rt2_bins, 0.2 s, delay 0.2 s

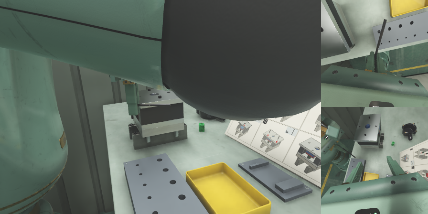R 511 -117 247, -23 67 -70, 95 32 0, 70. L 325 -43 162, -1 0 -100, -45 -89 0, 4. Base. Camera 265 -479 287, 26 92 -27, 95 -29 -7

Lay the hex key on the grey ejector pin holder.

0 128 128 128 128 128 128 94 127 121 112 127 129 127 255 128 128 128
